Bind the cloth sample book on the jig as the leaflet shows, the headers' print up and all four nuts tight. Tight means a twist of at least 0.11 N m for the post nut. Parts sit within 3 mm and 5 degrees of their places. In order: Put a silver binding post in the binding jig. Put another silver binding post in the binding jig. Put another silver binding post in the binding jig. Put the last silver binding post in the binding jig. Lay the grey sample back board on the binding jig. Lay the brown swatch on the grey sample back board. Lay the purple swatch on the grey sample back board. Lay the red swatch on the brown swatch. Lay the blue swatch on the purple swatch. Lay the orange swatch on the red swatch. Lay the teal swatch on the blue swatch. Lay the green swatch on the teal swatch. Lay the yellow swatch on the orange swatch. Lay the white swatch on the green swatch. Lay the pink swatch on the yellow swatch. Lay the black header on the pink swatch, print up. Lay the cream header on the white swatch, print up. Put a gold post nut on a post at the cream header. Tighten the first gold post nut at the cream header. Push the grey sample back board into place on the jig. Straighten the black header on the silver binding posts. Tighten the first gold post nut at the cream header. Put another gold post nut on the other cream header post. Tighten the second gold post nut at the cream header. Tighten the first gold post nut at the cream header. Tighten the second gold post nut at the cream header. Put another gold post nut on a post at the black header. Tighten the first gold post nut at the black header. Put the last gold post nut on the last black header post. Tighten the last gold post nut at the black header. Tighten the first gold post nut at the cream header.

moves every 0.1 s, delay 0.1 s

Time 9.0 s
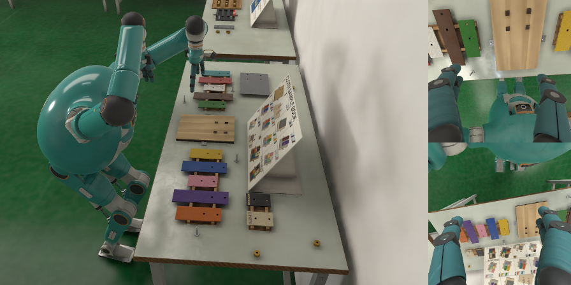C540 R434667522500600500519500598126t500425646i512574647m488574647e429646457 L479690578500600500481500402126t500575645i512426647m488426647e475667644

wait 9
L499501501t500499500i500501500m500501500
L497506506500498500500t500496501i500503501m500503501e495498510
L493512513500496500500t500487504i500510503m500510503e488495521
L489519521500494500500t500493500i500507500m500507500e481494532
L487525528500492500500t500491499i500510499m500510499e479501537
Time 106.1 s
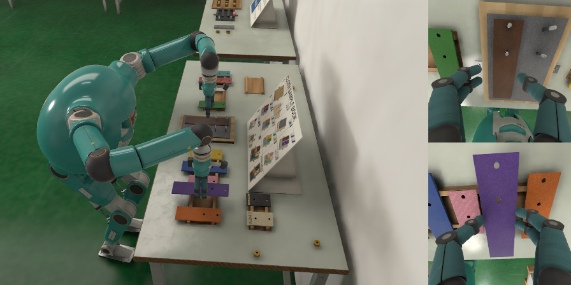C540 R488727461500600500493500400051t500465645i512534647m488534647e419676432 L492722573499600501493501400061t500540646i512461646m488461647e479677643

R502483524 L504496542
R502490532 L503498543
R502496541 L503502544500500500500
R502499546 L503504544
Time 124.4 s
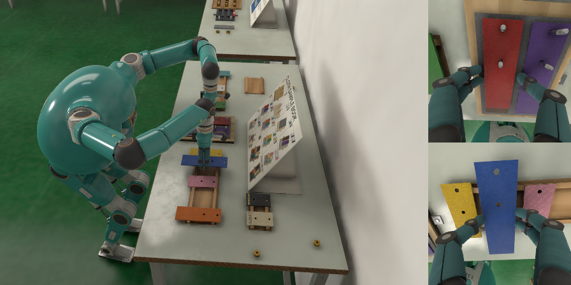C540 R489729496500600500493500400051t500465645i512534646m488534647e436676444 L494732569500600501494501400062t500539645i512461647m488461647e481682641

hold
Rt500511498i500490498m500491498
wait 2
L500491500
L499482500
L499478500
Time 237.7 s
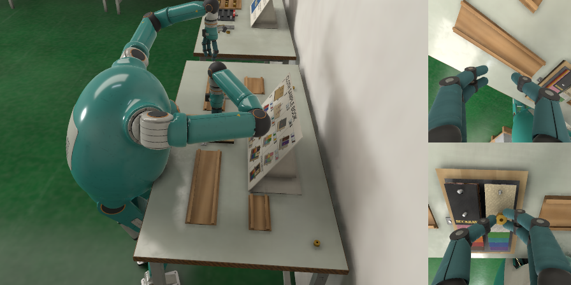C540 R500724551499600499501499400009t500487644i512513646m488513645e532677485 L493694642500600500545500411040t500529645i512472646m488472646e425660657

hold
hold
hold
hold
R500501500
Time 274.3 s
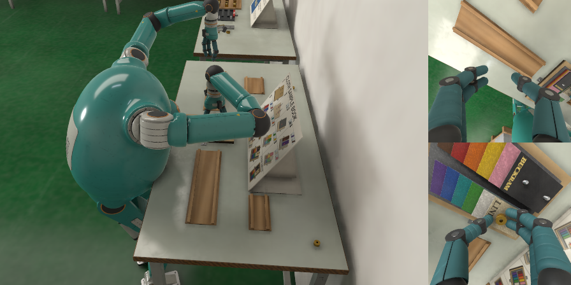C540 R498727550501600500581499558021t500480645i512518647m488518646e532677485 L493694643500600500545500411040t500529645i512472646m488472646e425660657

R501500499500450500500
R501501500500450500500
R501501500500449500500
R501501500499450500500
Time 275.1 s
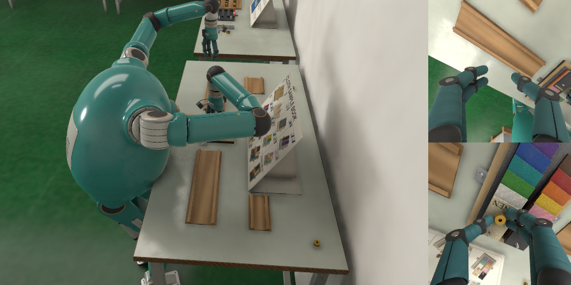C540 R499727550500600501444499583020t500480645i512518647m488518646e533676483 L493694643500600500545500411040t500529645i512472646m488472646e425660657

R501500500500450499500e500495500
R501500501500450499500
R500501501500449500500
R500501501500449500500
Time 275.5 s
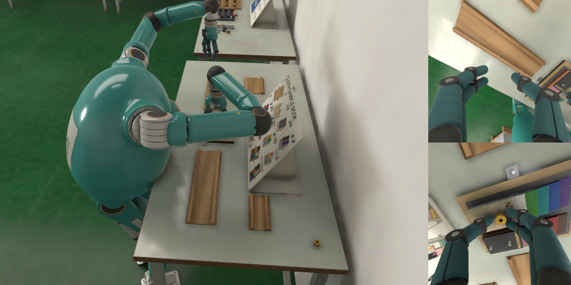C540 R500727550500600501402500521021t500480645i512519646m488518646e533674483 L493694643500600500545500411040t500529645i512472646m488472646e425660657

R500500501500450500500
R500500501500450500500i500499500
R500500501500449500500
R500500502500449500500
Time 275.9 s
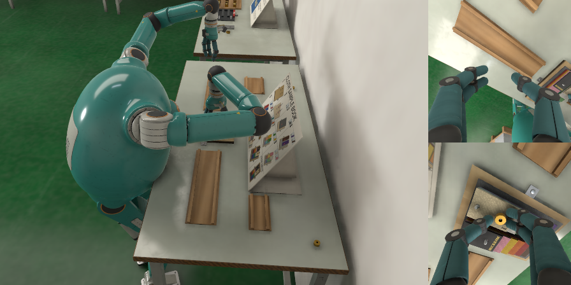C540 R499727551499600500415499447021t500480645i512519646m488518646e533674483 L493694643500600500545500411040t500529645i512472646m488472646e425660657

R500501502500450500500
R499501501500450500500e500496502
R499500500500450500500
R500500500501455500500t500500501
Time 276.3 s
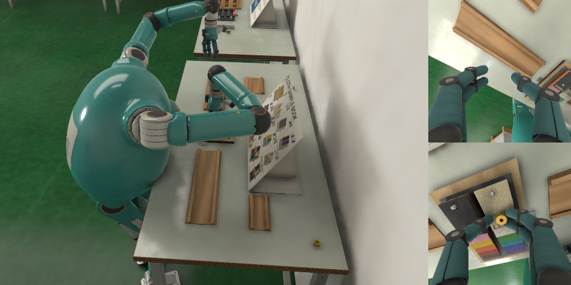C540 R499727551499600499476499403020t500481645i512518646m488518646e533674484 L493694642500600500545500411040t500529645i512472646m488472646e425660657

R499500500501465500500
R499500500500478500500
R500501500500490500500
R500501500
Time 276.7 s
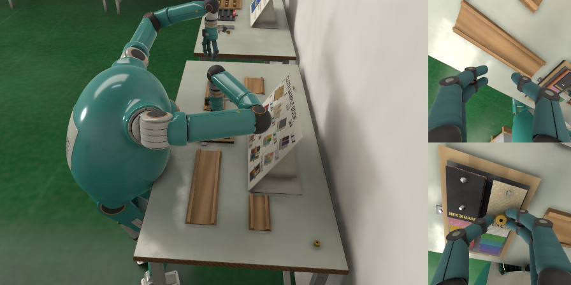C540 R499727551499600499528500404020t500481646i512518646m488518646e533673485 L493694642500600500545500411040t500529645i512472646m488472646e425660657

Rt500499500
Rt500505500i500496500m500495500
hold
R500501500500506500500t500505500i500496500
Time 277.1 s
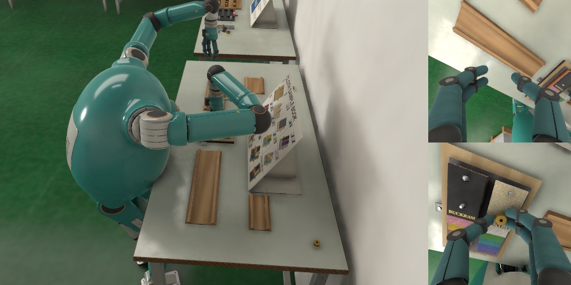C540 R499727551499600500530500405017t500482646i512517646m488516647e533673484 L493694643500600500545500411040t500529645i512472646m488472646e425660657

R501501500500516500500t500502499i500499500m500499499
R502501500499529500500t500505498i500497499m500496499
R502501500499542500500t500508496i500494497m500493497
R501500499500549500500t500509496m500492497
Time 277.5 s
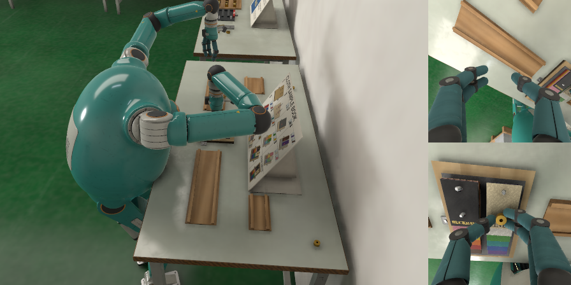C540 R499727551499600499499499400011t500486645i512514646m488515646e533674484 L493694643500600500545500411040t500529645i512472646m488472646e425660657

R501500499500550500500t500509497i500494498m500491497e500498498
R501500499500550500500
R501500499500551500500
R500500499500551500500
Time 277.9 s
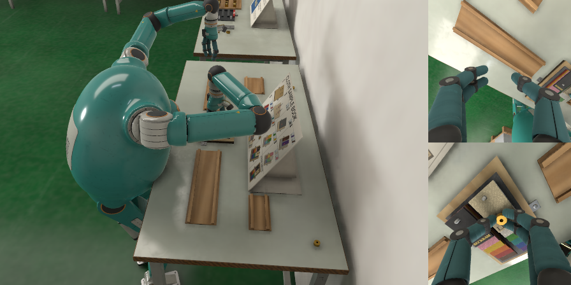C540 R500727551499600501430500429009t500487645i512513646m488514646e533674484 L493694643500600500545500411040t500529645i512472646m488472646e425660657

R500500499500551500500
R500500499500550500500
R500500499500550500500
R499501499500550500500e500499500
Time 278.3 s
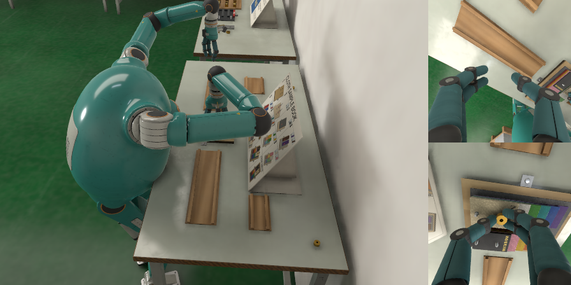C540 R500727551500600501400500497009t500487645i512513646m488513646e533675483 L493694643500600500545500411040t500529645i512472646m488472646e425660657

R499501499500551500500e500499500
R499501499500551501500e500501500
R498501499500551501500
R498501500500550500500
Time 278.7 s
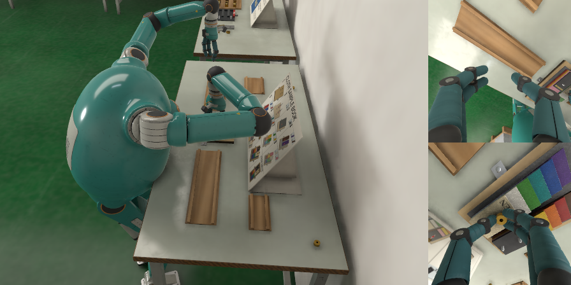C540 R500727550500600501426500568009t500487645i512513646m488513646e533675483 L493694642500600500545500411040t500529645i512472646m488472646e425660657

R498501500500550500500
R498501500500551501500
R498501501500551501500
R498501501500551500500
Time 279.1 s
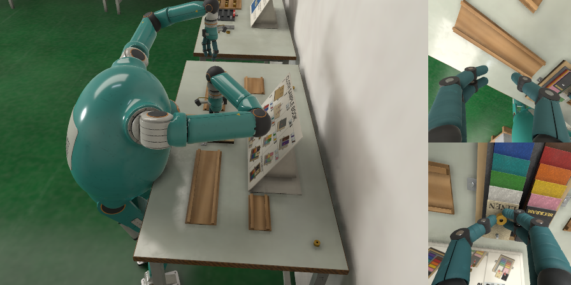C540 R499727550501600500494500600005t500489644i512511645m488512646e533676483 L493694643500600500545500411040t500529645i512472646m488472646e425660657

R498500501500550500500t500508497i500496499m500493498
R498501501500550500500e500499501
R499501501500551500500
R499501501500551500500t500507497
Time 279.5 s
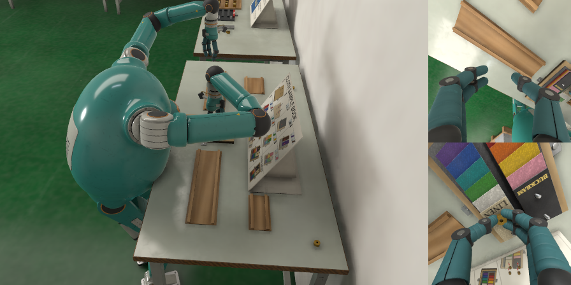C540 R499728550501600500565500576004t500490644i512510645m488512646e532676484 L493694642500600500545500411040t500529645i512472646m488472646e425660657

R499501502500551500500t500506498m500493498
R500501502500551500500t500504499i500499500m500496499
R501501502500550500500t500502499i500501500m500497499
R501501502500550500500t500501500i500502501m500498500
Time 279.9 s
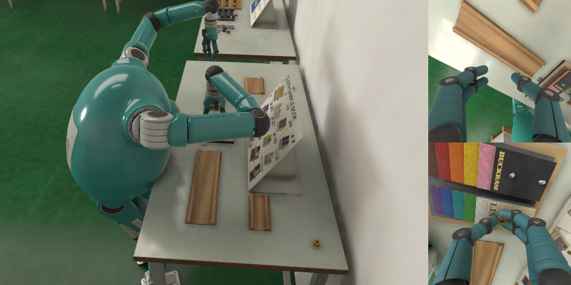C540 R498728551500600499600500509001t500491644i512507644m488511646e532677485 L493694643500600500545500411040t500529645i512472646m488472646e425660657

R502501501500551500500t500501500i500503502
R501501501500545500500t500501500m500498500
R501501500500534500500t500500501i500502501
R500501500500522500500m500499500
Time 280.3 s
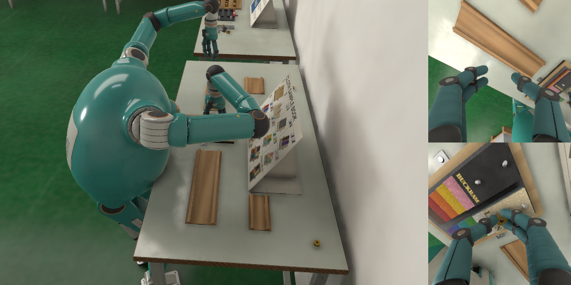C540 R499727551500600499582500443004t500489645i512509646m488512646e532679486 L493694643500600500545500411040t500529645i512472646m488472646e425660657

R500501499500510500500
Rt500499500m500499500
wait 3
Rm500501500
Rm500501500
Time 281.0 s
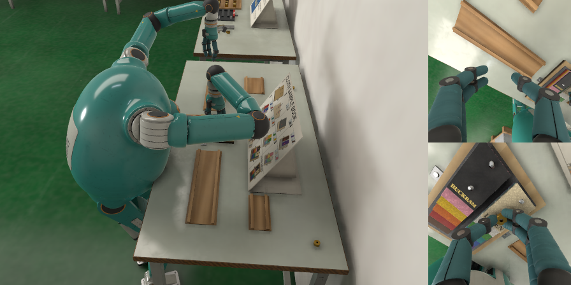C540 R499727551500600499573500432007t500488645i512512646m488512646e532679485 L493694643500600500545500411040t500529645i512472646m488472646e425660657

Rt500499500i500501500
Rt500498500i500503500m500502500
Rt500496500i500504500m500504500
Rt500495500i500505500m500505500
Rt500492500i500507500m500507500
R500501500t500492501i500507501m500507501
Rt500493501i500506501m500506501
Rt500495501i500505501
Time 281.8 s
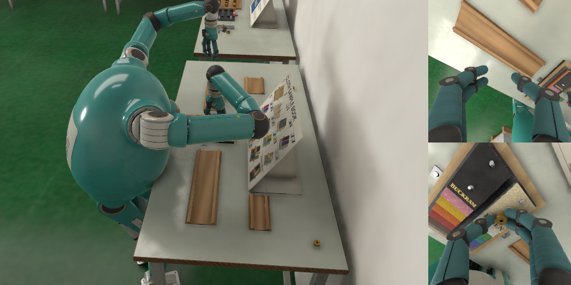C540 R499727551500600499573500432019t500482645i512518646m488518646e532679485 L493694643500600500545500411040t500529645i512472646m488472646e425660657

Ri500503501
Rt500504499i500497499m500497499
Rt500509497i500493498m500494498
Rt500512497i500491498m500491498
hold
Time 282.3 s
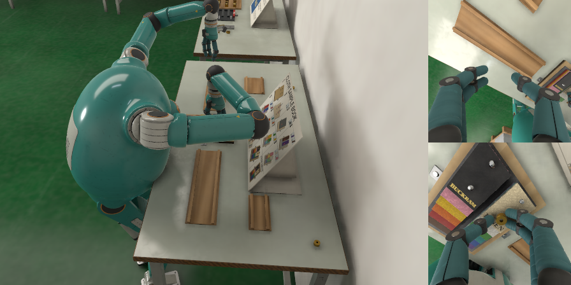C540 R499728551500600499573500432015t500484644i512516645m488516645e532679485 L493694643500600500545500411040t500529645i512472646m488472646e425660657

Rt500503500i500497500m500496500
Rt500498501i500502501m500500501
Rt500497501m500501501
Ri500502501
hold
R500500500t500501500i500499500e500496500
